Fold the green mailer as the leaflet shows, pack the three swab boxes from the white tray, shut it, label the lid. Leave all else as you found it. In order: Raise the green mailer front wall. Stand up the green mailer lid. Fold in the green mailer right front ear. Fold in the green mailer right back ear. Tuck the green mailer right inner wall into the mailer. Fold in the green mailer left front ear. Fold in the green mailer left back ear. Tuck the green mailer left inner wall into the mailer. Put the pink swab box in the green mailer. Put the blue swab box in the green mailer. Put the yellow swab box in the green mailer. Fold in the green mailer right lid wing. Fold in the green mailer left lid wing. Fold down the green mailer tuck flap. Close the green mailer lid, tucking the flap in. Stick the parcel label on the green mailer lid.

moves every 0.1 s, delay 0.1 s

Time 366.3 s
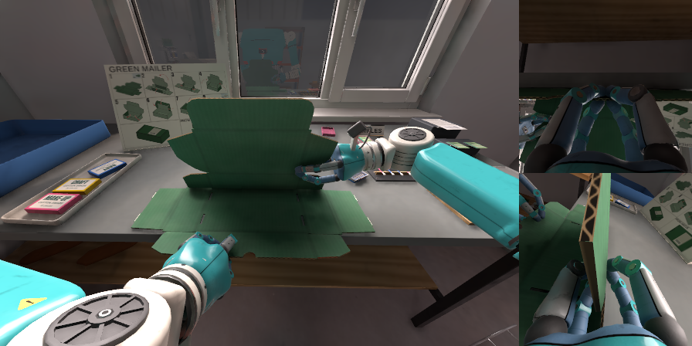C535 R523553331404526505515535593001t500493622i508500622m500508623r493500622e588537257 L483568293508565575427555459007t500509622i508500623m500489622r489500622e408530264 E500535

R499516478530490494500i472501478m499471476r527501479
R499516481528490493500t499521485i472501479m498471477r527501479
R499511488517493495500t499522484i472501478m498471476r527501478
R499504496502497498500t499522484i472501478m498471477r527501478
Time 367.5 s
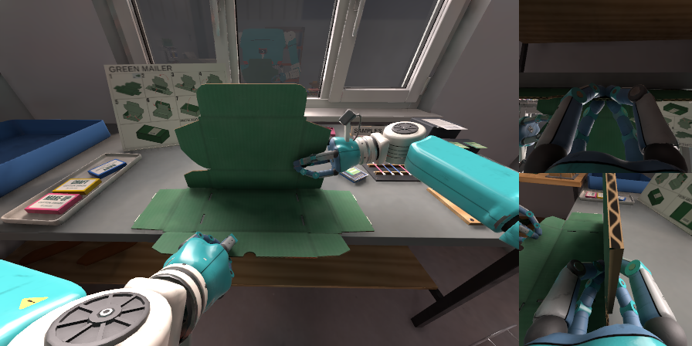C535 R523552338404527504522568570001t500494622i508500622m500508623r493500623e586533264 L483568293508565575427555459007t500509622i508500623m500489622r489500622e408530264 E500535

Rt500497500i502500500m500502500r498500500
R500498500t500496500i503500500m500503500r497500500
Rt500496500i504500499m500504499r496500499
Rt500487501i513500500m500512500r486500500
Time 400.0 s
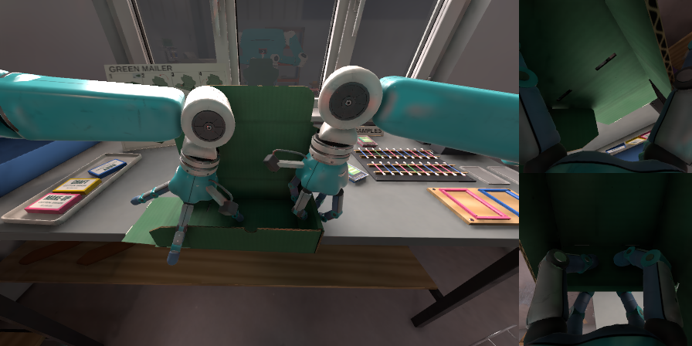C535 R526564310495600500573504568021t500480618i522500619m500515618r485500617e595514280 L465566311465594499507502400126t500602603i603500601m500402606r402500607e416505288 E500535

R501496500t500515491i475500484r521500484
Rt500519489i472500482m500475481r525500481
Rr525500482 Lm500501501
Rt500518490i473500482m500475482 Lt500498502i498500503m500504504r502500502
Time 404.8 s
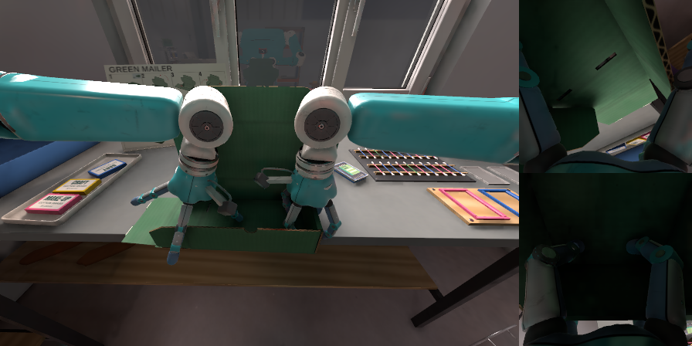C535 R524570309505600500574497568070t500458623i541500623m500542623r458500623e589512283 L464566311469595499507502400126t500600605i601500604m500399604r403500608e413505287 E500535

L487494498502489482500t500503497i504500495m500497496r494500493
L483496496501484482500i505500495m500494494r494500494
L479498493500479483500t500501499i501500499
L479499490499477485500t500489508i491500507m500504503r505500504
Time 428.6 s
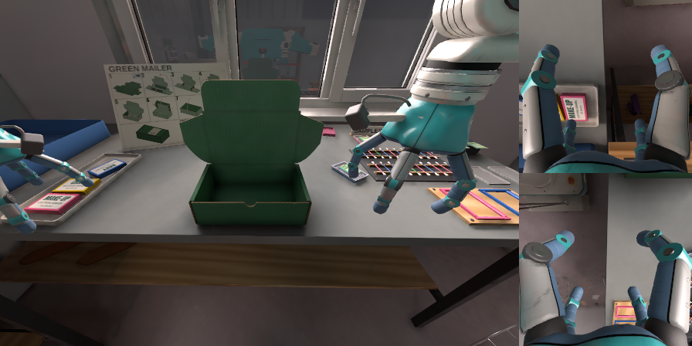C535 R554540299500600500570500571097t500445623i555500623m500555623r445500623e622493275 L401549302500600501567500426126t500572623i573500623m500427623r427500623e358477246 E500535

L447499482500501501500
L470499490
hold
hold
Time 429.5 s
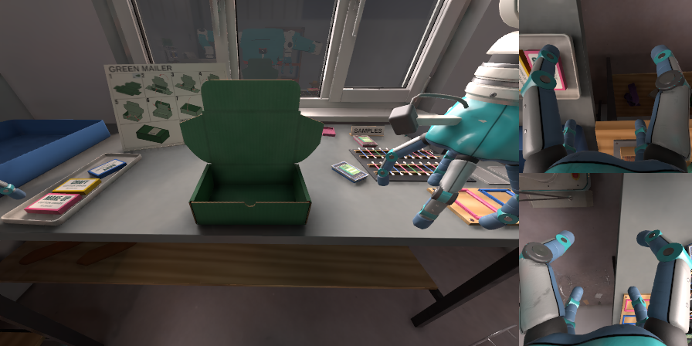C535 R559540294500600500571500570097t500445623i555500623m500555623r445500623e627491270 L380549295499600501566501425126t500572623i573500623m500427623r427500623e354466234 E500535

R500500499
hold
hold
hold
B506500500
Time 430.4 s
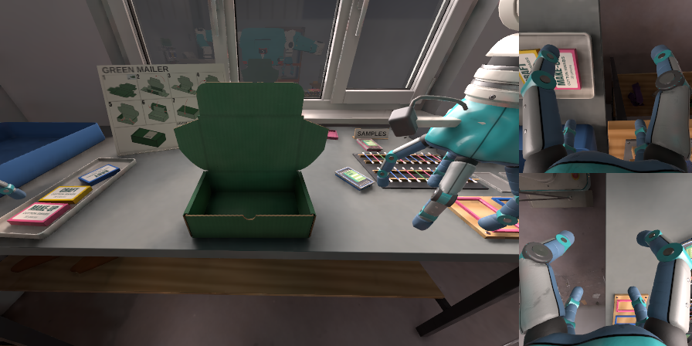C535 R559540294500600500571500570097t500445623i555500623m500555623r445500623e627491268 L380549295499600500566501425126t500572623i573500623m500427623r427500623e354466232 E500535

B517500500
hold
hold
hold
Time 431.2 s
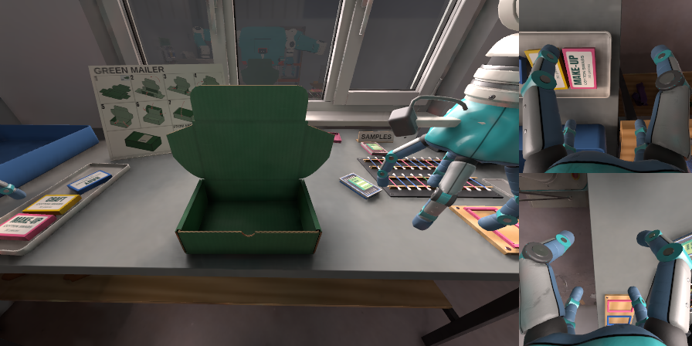C535 R559540294500600500571500570097t500445623i555500623m500555623r445500623e627491270 L380549295499600501566501425126t500572623i573500623m500427623r427500623e354466234 E500535

hold
L501513499
L501527498
L501531499500500499500
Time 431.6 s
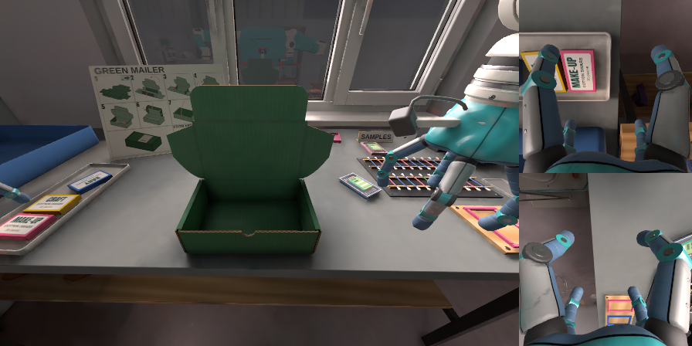C535 R559540294500600500571500570097t500445623i555500623m500555623r445500623e627491270 L381554295499600500566501425126t500572623i573500623m500427623r427500623e354468235 E500535

L501528499
L501521499500499500500
L500516499
L499513499500500500500
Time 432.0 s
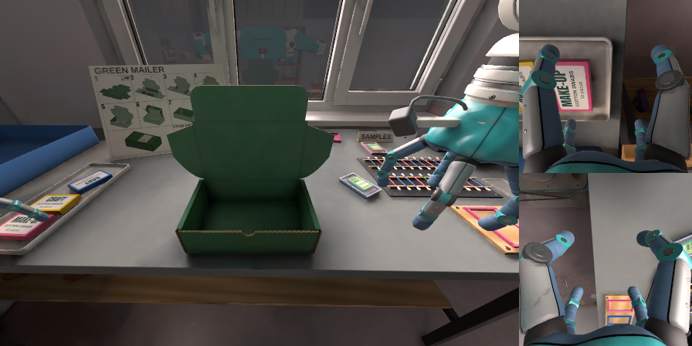C535 R559540294500600500571500570097t500445623i555500623m500555623r445500623e627491270 L381565295500600500567500426126t500572623i573500623m500427623r427500623e355476237 E500535

L500511499
L500506499
hold
L500499500
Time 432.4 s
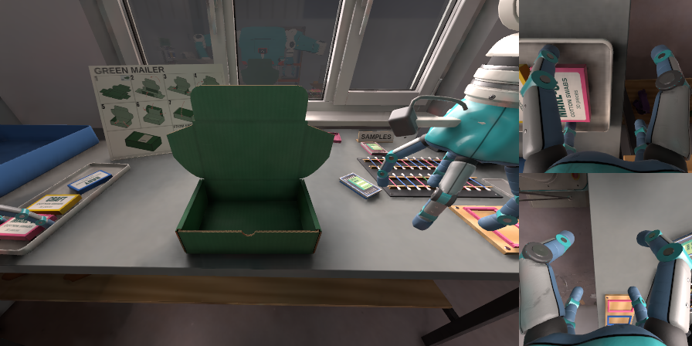C535 R559540294500600500571500570097t500445623i555500623m500555623r445500623e627491270 L381569295500600500567500426126t500572623i573500623m500427623r427500623e355479237 E500535

Lt500495500i496500500m500505500r504500500
Lt500487500i488500500m500512500r512500500
Lt500487500i488500500m500512500
L500499499t500494500i496500500m500503500r503500500
Lt500501501i496500502m500504502r502500501
Lt500499502i490500503m500510503r507500503
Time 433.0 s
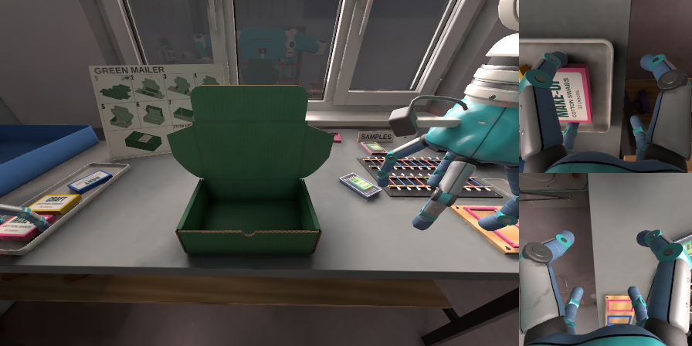C535 R559540294500600500571500570097t500445623i555500623m500555623r445500623e627491270 L381570295500600500567500426110t500560623i564500623m500436623r438500624e355480237 E500535

Lt500497502i489500503m500512503r509500503
Lt500493501i487500502m500514502r510500501
Lr507500500
hold
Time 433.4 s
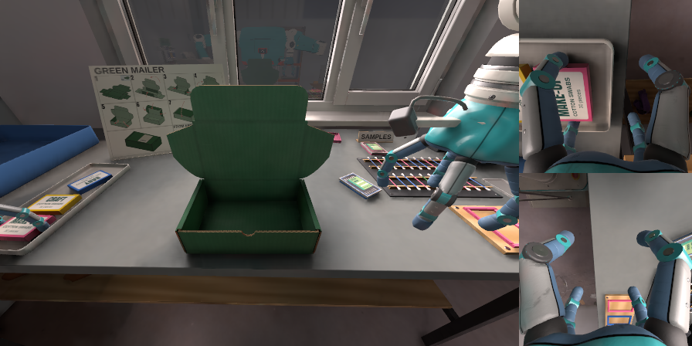C535 R559540294500600500571500570097t500445623i555500623m500555623r445500623e627491270 L381569295500600501567500426107t500558625i563500624m500438624r445500626e355479237 E500535

hold
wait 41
L500498499
L500489498
L500478498
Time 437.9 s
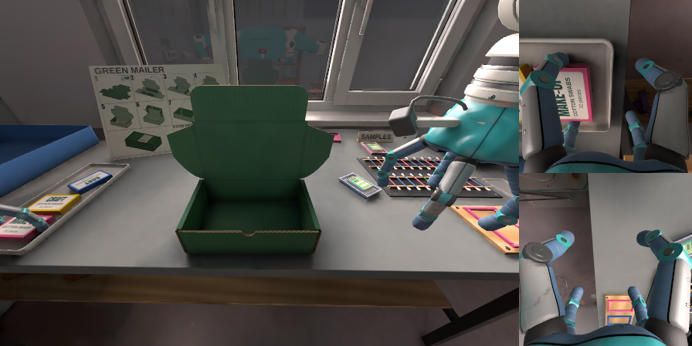C535 R559540294500600500571500570097t500445623i555500623m500555623r445500623e627491270 L381569295500600500567500426103t500554625i562500624m500438624r449500626e355479237 E500535

L500466500
L500461500
L500474500
hold
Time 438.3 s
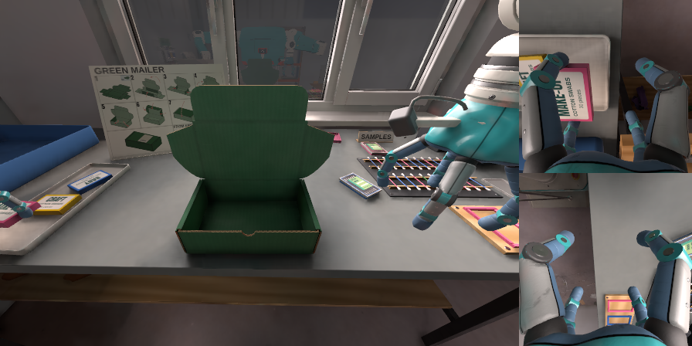C535 R559540294500600500571500570097t500445623i555500623m500555623r445500623e627491270 L381556294500600500567500426103t500554625i562500624m500438624r449500626e354471235 E500535

L500498500
hold
hold
hold
L525492506500505500500
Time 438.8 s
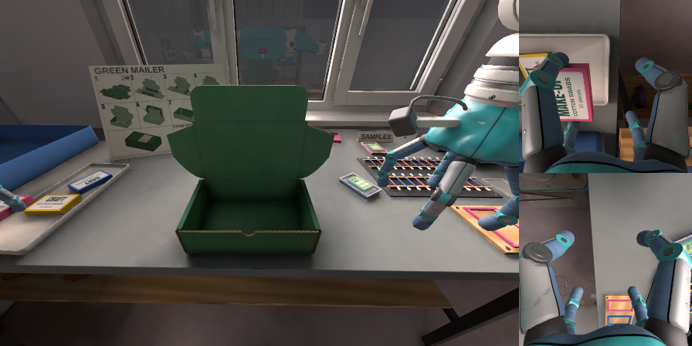C535 R559540294500600500571500570097t500445623i555500623m500555623r445500623e627491270 L381554294500600500567500426103t500554625i562500624m500438624r449500626e354470234 E500535

L551485513500511500500
L563484515500517500500
L564489513500522500500e515523538
L565493511500527500500e521524543
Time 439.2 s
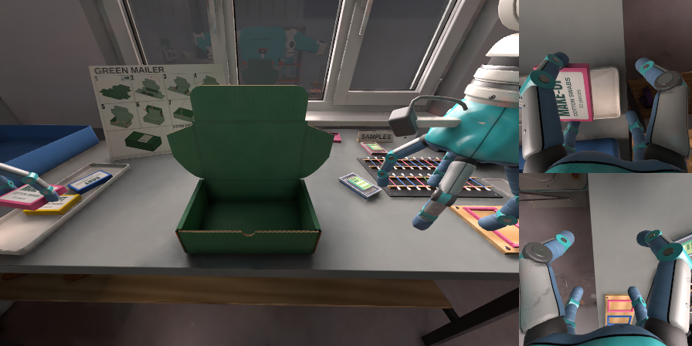C535 R559540294500600500571500570097t500445623i555500623m500555623r445500623e627491270 L399550299500600500555500416103t500554625i562500624m500438624r449500626e357476243 E500535

L567495510500530499500e527525545
L567496510500531499500e533523546
L565497509500531500500
L563498507500530500500
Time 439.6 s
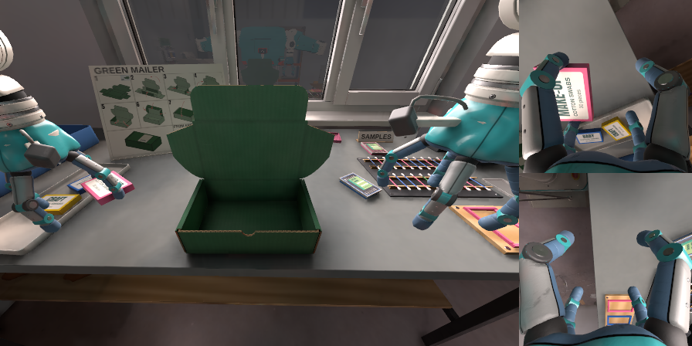C535 R559540294501600500571500570097t500445623i555500623m500555623r445500623e627491270 L428548304500600500513500401103t500554625i562500624m500438624r449500626e368486263 E500535

L563498506500529499500
L562498505500528499500
L561499504500527500500
L560500503501526500500
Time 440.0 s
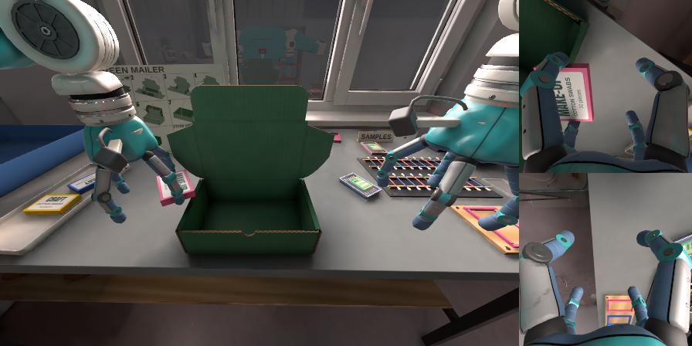C535 R559540294501600500571500570097t500445623i555500623m500555623r445500623e627491270 L455547307500600499469500405103t500554625i562500624m500438624r449500626e388493280 E500535

L558500502501525499500
L553502502500521499500
L549505503500517500500
L543509504500510500500
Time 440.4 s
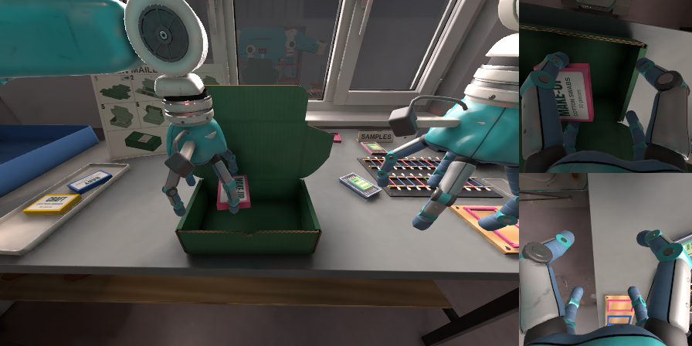C535 R559540294501600500571500570097t500445623i555500623m500555623r445500623e627491270 L481548309500600500436500423103t500554625i562500624m500438624r449500626e410495291 E500535

L535512504
L520508502
hold
L500499500501500500500
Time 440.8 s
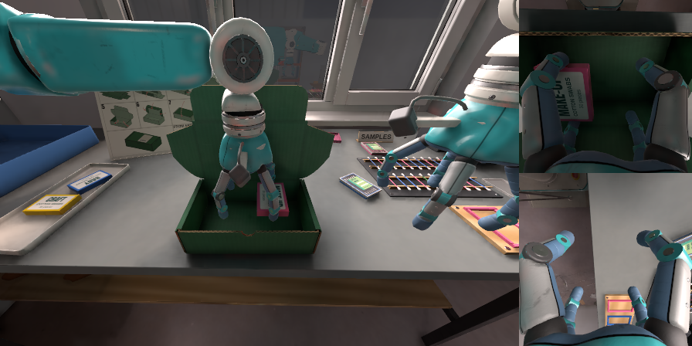C535 R559540294500600500571500570097t500445623i555500623m500555623r445500623e627491270 L496553310500600499430499429103t500554625i562500624m500438624r449500626e426497293 E500535

hold
hold
hold
L499512499e500505498
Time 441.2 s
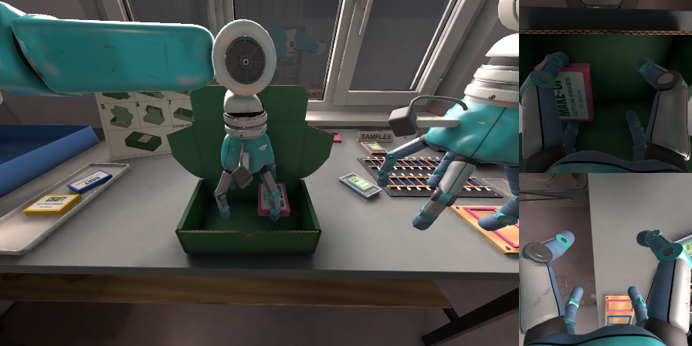C535 R559540294500600500571500570097t500445623i555500623m500555623r445500623e627491270 L496553311500600500430500429103t500554625i562500624m500438624r449500626e426497293 E500535

L499526498e501510496
L500530498
L500527499
L500520499
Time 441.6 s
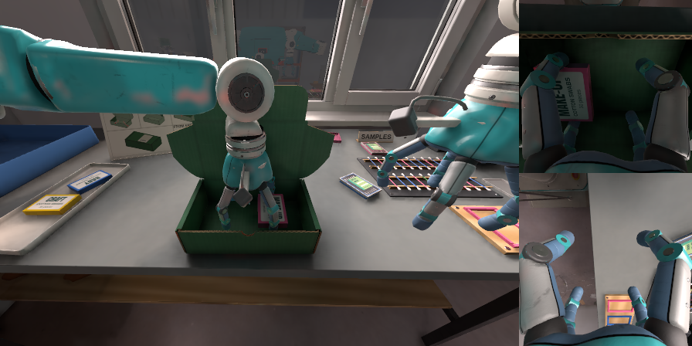C535 R559540294500600500571500570097t500445623i555500623m500555623r445500623e627491270 L496562310500600500430499429103t500554625i562500624m500438624r449500626e427500291 E500535

L500512499
L500505499t500504500i493500501m500507501r496500500
Lt500510499i501500500m500499500r488500499
Lt500514498i507500499m500493499r482500498
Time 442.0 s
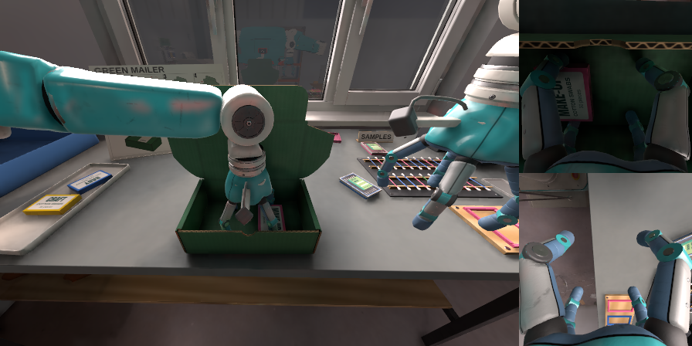C535 R559540294500600500571500570097t500445623i555500623m500555623r445500623e627491270 L496569310500600500430500429104t500555625i563500624m500438624r449500626e427503290 E500535

Lt500511498i507500499m500492499r482500497
Li506500499m500493499r486500497
Li502500499m500497499r495500498
Lt500501500r499500500
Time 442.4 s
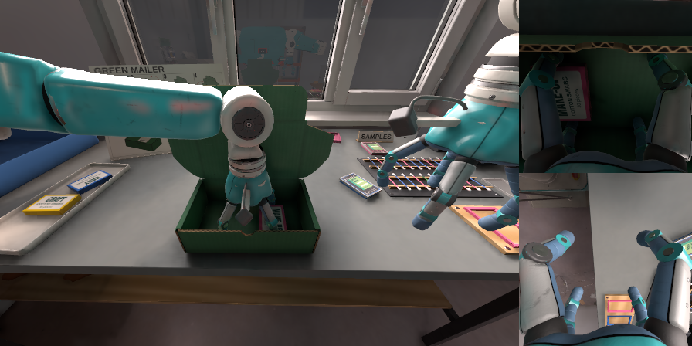C535 R559540294500600500571500570097t500445623i555500623m500555623r445500623e627491270 L496569310500600500430500429125t500569623i569500623m500431623r431500623e427504290 E500535

Lm500501500r502500500
hold
L500497499
L500487499
L500475499
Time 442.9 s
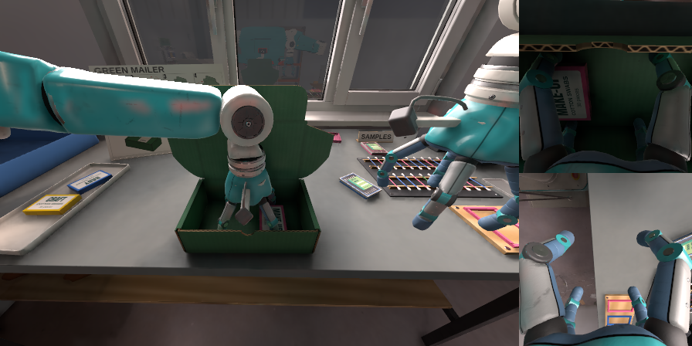C535 R559540294500600500571500570097t500445623i555500623m500555623r445500623e627491270 L496568310500600500430499429126t500570623i570500623m500430623r431500623e427503290 E500535

L500465498
L498459498t500496500i495500500m500505500r505500500
L487463497500499500500t500488500i487500500m500513500r512500500
L474472496500497500500i487500500r512500500
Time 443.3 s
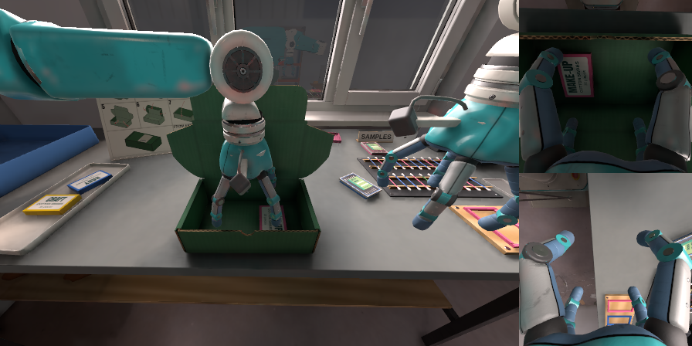C535 R559540294500600500571500570097t500445623i555500623m500555623r445500623e627491270 L495553310500600500430500429121t500567623i567500623m500433623r433500623e425497292 E500535

L456483496500494500500t500491500i494500500m500510500r510500500
L443493495499492500500t500495500i495500500r505500500e445494488
L438498496499487500500t500504501i495500501m500504501r504500501e442493482
L437500498500482500500t500500501i487500501m500510501r510500501e445495476
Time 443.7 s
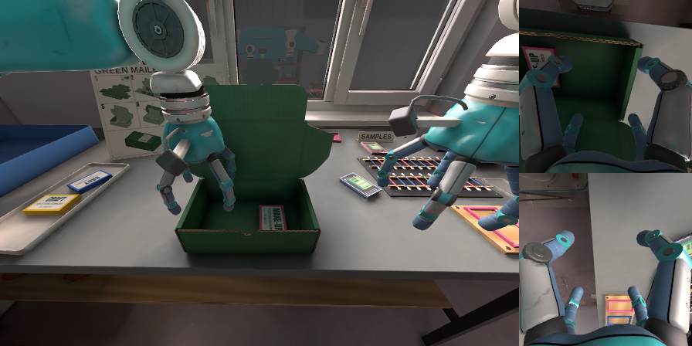C535 R559540294500600500571500570097t500445623i555500623m500555623r445500623e627491270 L474547308500600500438500422098t500556624i557500623m500445623r445500623e407493290 E500535

L437501500500478500500t500499499i499500500m500501500r501500500
L437501501500477500500t500495499
L437501501500477501500m500496499
L437501503500476501500
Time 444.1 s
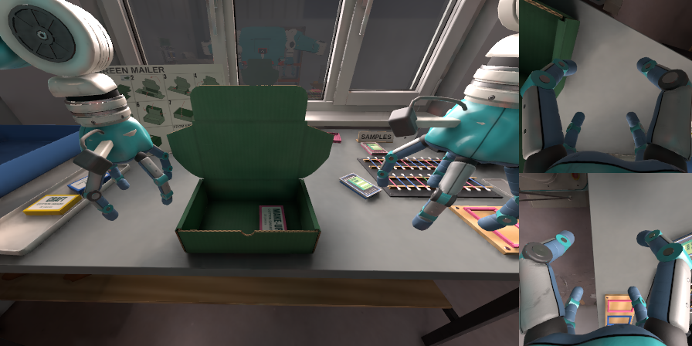C535 R559540294500600500571500570097t500445623i555500623m500555623r445500623e627491270 L446548308501600500467500406094t500555623i553500623m500448624r448500624e383491278 E500535

L440500517500477500500i501500500
L444500532500480500500
L445501539500480501500
L445501540500480501500
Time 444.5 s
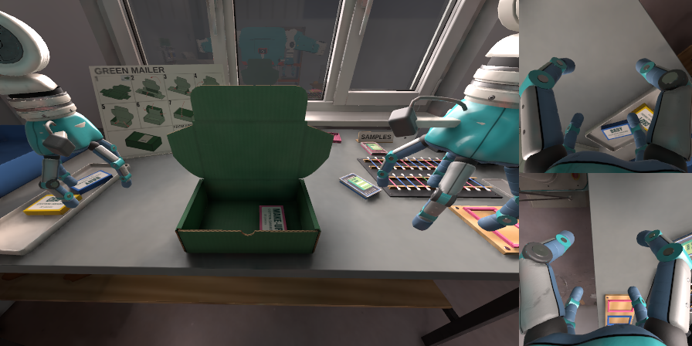C535 R559540294500600500571500570097t500445623i555500623m500555623r445500623e627491270 L420549318500600500500500400095t500554623i554500623m500446623r446500623e371486266 E500535

L445500539500480500500
L445500538501481500500
L446500538501481501500
L449500536500482501500
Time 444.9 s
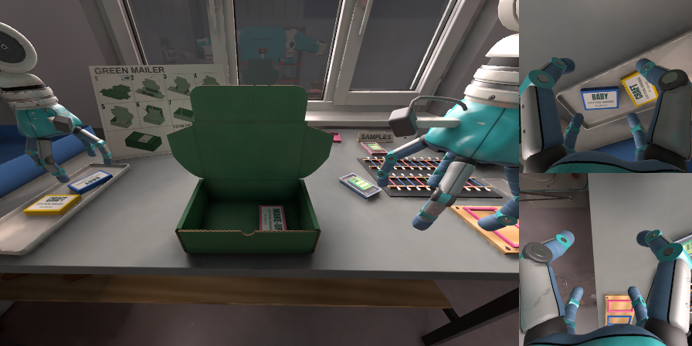C535 R559540294500600500571500570097t500445623i555500623m500555623r445500623e627491270 L396550335501600500530500404095t500554623i554500623m500446623r446500623e371485267 E500535

L468499523500488501500
L489499507
hold
hold
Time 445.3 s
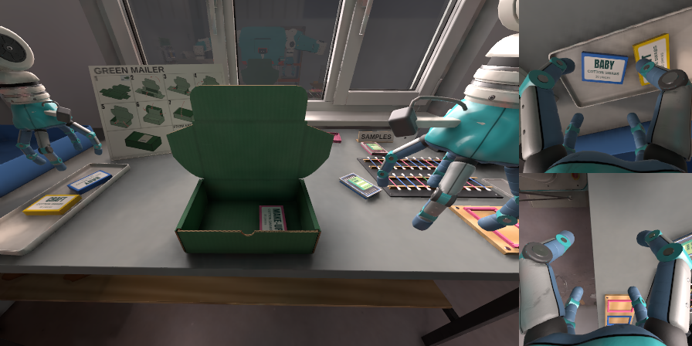C535 R559540294500600500571500570097t500445623i555500623m500555623r445500623e627491270 L385550344501600499543499410095t500554623i554500623m500446623r446500623e376486272 E500535

L499508500501483500500t500498500i497500500m500502500r502500500e501502501
L498518501501466500500t500495500i494500500m500506500r505500500e504507503
L498521502500461500500t500498500i498500500m500502500r502500500
L498521502500463500500t500496500i495500500m500506500r505500500
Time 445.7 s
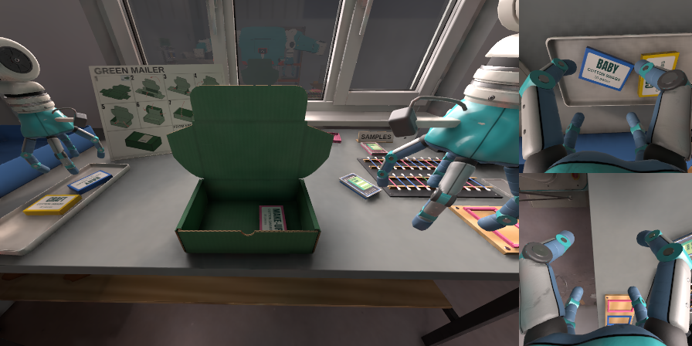C535 R559540294500600500571500570097t500445623i555500623m500555623r445500623e627491270 L384555344501600500570500429089t500551623i551500623m500449623r449500623e377487273 E500535

L499520501500473501500t500501500i501500500m500499500r499500500
L499520499500486501500
L499520499501494500500
L500519499t500497500i495500500m500505500r504500500
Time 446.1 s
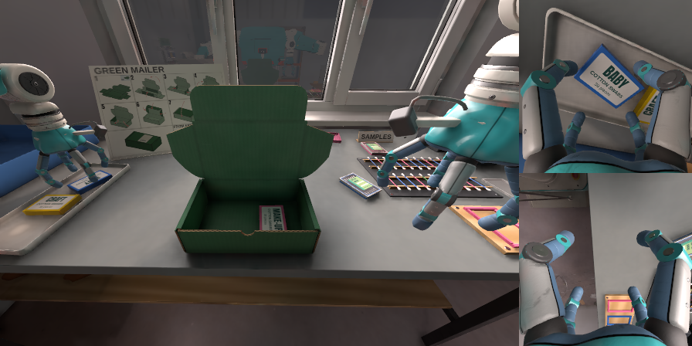C535 R559540294500600500571500570097t500445623i555500623m500555623r445500623e627491270 L383565345500600500590500456089t500551623i551500623m500449623r449500623e380493274 E500535

L500511500t500488500i488500500m500512500r512500500
Li488500500m500512500
Lt500490500i488500500m500512500r512500500
Lt500502500i501500500m500512500r499500500
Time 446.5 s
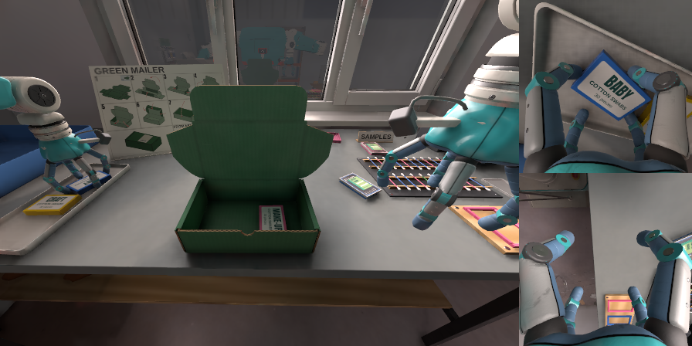C535 R559540294500600500571500570097t500445623i555500623m500555623r445500623e627491270 L383569345500600500590500457071t500543623i544500623m500459623r454500623e382496275 E500535

Li501500500m500512500r499500500
Lt500497499i497500499m500501499r503500499
Lt500492499i490500499m500503499r510500499
Lt500488498i484500498m500507497r515500498
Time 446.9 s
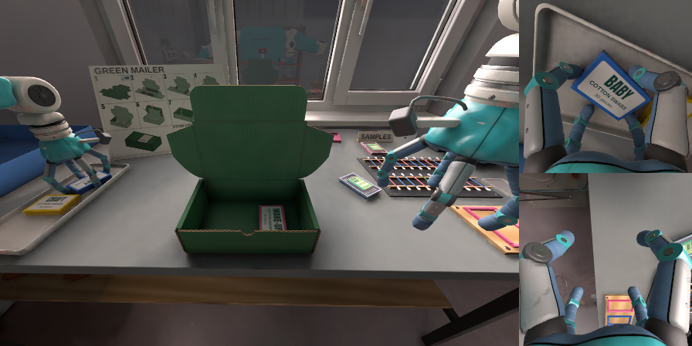C535 R559540294500600500571500570097t500445623i555500623m500555623r445500623e627491270 L383569345500600500590500457062t500543623i545500623m500468623r454500623e382496275 E500535

Li484500498r516500498
L500496499i484500498r516500498
L500479499i485500498
L500459500i485500498
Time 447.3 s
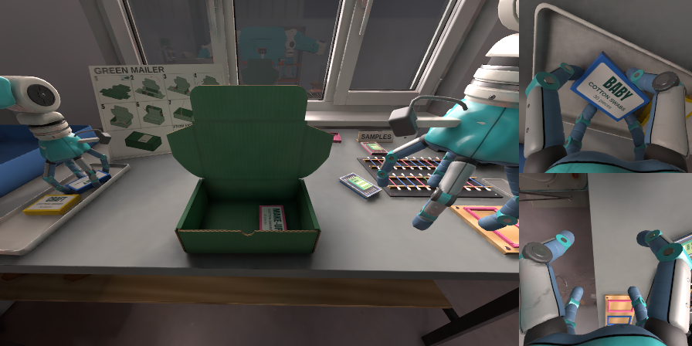C535 R559540294500600500571500570097t500445623i555500623m500555623r445500623e627491270 L384568345500600500590500457052t500541623i543500623m500475620r455500623e382495275 E500535

L500450500
L504454497500501500500
L522472485499504500500e486484491
L542489471499508499500
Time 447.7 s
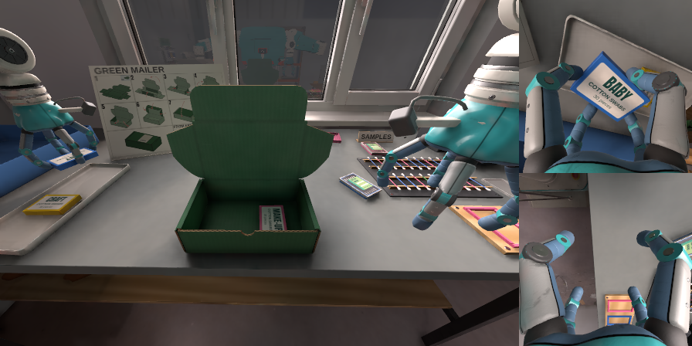C535 R559540294500600500571500570097t500445623i555500623m500555623r445500623e627491270 L385549344500600501590501456052t500541623i543500623m500476620r455500623e376487272 E500535

L550498464500510499500
L551499464500510500500
L552500465500510500500
L551500465499510499500
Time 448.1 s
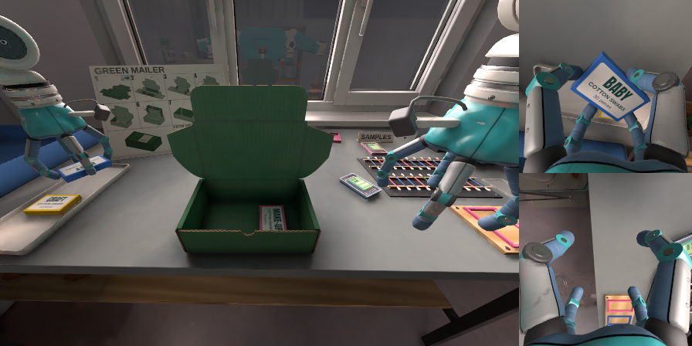C535 R559540294500600500571500570097t500445623i555500623m500555623r445500623e627491270 L407548329499600501582501443052t500541623i543500623m500476620r455500623e371485266 E500535

L551499466499509499500
L551499469500508499500
L553499474500507499500e516509515
L555498481499505500500e524510522
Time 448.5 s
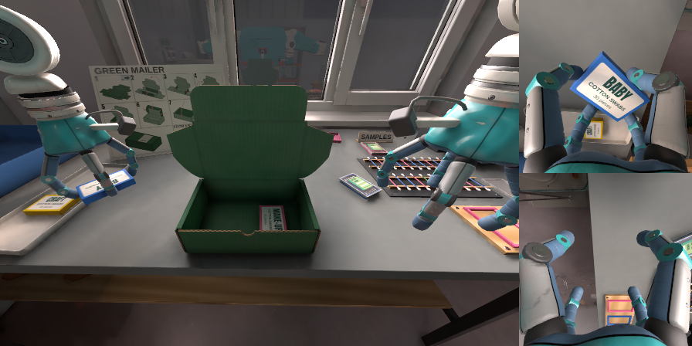C535 R559540294500600500571500570097t500445623i555500623m500555623r445500623e627491270 L429549315500600500574500433052t500541623i543500623m500476620r455500623e372489267 E500535

L557498488499503500500e532513526
L557499494500502500500e538514527
L558499497e542514526
L558499498e546511525
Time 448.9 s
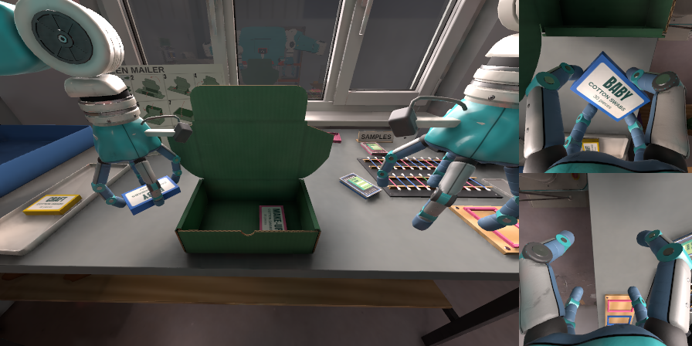C535 R559540294501600500571500570097t500445623i555500623m500555623r445500623e627491270 L454548310500600500571500429052t500541623i543500623m500476620r455500623e386494278 E500535

L557498498i485499498r515499498e548507522
L555500498i485499498r515499498
L543508499i485499498r515499498
L530516499i485499498r515499498
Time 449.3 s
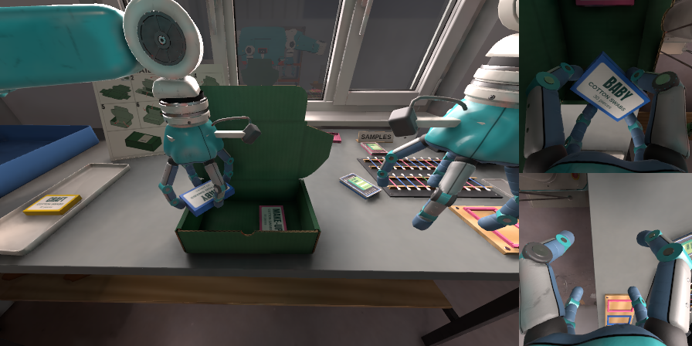C535 R559540294500600500571500570097t500445623i555500623m500555623r445500623e627491270 L479549310500600500571500429052t500541623i543500623m500476620r455500623e407498288 E500535

L515511499i485499498r515499498
Li485498498r515498498
Li485498498r515498498
Li485498498r515498498
